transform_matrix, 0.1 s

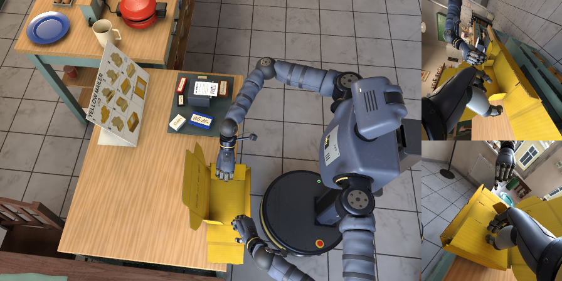R 487 73 961, 0 13 -99, -5 99 13, 10, tips 15 36 123, 21 61 126, 4 61 125, -13 61 122, -28 63 109. L 431 302 981, 50 -5 -87, -9 99 -11, 43, tips 15 -7 124, 15 -87 126, 6 -44 74, -10 -41 66, -21 -39 60. Base. Camera 472 550 2304, 8 -42 -90, -99 -13 -3
right matrix: -0.999 -0.045 -0.001 0.487 -0.045 0.990 0.132 0.073 -0.005 0.132 -0.991 0.961; gripper: 0.010; thumb: 0.015 0.036 0.123; index: 0.021 0.061 0.126; middle: 0.004 0.061 0.125; ring: -0.013 0.061 0.122; little: -0.028 0.063 0.109
left matrix: -0.864 -0.092 0.495 0.431 -0.135 0.990 -0.051 0.302 -0.485 -0.111 -0.867 0.981; gripper: 0.043; thumb: 0.015 -0.007 0.124; index: 0.015 -0.087 0.126; middle: 0.006 -0.044 0.074; ring: -0.010 -0.041 0.066; little: -0.021 -0.039 0.060
base: 0.000 0.000 0.000

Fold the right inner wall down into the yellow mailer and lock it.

right matrix: -0.999 -0.045 0.001 0.488 -0.045 0.999 -0.013 0.070 -0.001 -0.013 -1.000 0.959; gripper: 0.009; thumb: 0.016 0.034 0.123; index: 0.021 0.059 0.124; middle: 0.004 0.060 0.124; little: -0.028 0.062 0.109
left matrix: -0.823 0.003 0.567 0.454 -0.029 0.998 -0.048 0.285 -0.567 -0.056 -0.822 0.974; gripper: 0.031; thumb: 0.015 -0.014 0.124; index: 0.015 -0.080 0.125; ring: -0.010 -0.041 0.067
